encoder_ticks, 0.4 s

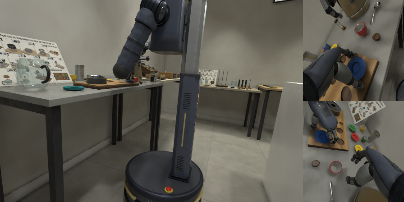R joints 55 89 -72 125 92 -41 -19, 400 -300 934, 0 0 -100, 65 76 0, 51, tips 15 14 124, 24 79 125, 6 80 125, -10 40 66, -22 39 59. L joints 24 8 -69 117 4 -85 30, 344 -107 841, 7 3 -100, -70 71 -3, 93, tips 15 7 124, 24 -101 126, 7 -101 125, -10 -41 63, -22 -39 57. Torso joints 712. Base. Camera -228 1029 931, 32 -93 -19, -94 -34 7
2678,3065,1227,3473,3090,1584,1829,51,15,14,124,24,79,125,6,80,125,-10,40,66,-22,39,59,2322,2141,1259,3383,2098,1083,2384,93,15,7,124,24,-101,126,7,-101,125,-10,-41,63,-22,-39,57,712,0,0,2048

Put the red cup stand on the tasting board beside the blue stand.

2678,3065,1227,3472,3091,1584,1829,51,15,14,124,24,79,125,6,80,125,-10,40,65,-21,39,59,2342,2126,1279,3408,2121,1037,2375,94,15,8,124,24,-101,126,7,-101,125,-10,-41,65,-21,-39,59,712,0,0,2048
